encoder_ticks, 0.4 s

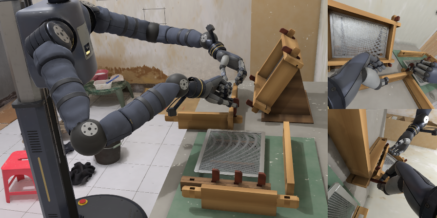R joints 33 46 -42 111 36 -35 -47, 616 -166 917, 86 -11 -50, 16 99 5, 0, tips 15 37 125, 16 56 126, 7 45 64, -10 42 57, -21 41 53. L joints 63 34 -70 82 -85 32 -145, 631 11 939, -17 -80 -57, -98 21 0, 24, tips 15 -28 124, 21 -67 125, 4 -67 125, -13 -67 122, -28 -69 109. Torso joints 663. Camera 472 -1287 1413, -7 91 -41, 100 4 -8
2418,2571,1569,3309,2457,1648,1508,0,15,37,125,16,56,126,7,45,64,-10,42,57,-21,41,53,2764,2439,1257,2979,1085,2415,403,24,15,-28,124,21,-67,125,4,-67,125,-13,-67,122,-28,-69,109,663

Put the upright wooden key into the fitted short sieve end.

2421,2567,1568,3308,2456,1643,1509,0,16,45,122,17,46,123,7,45,64,-10,42,57,-21,41,53,2765,2438,1257,2977,1086,2416,402,24,15,-27,124,21,-67,125,4,-66,125,-13,-67,122,-28,-69,109,663
